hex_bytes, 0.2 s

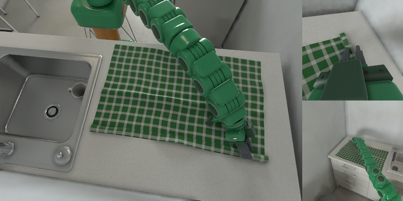R 300 620 40, 47 60 -65, -47 -45 -76, 22. Camera 1564, -4 93 35, 100 5 0

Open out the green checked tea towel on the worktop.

7378DC7A081C79C7C2C4D
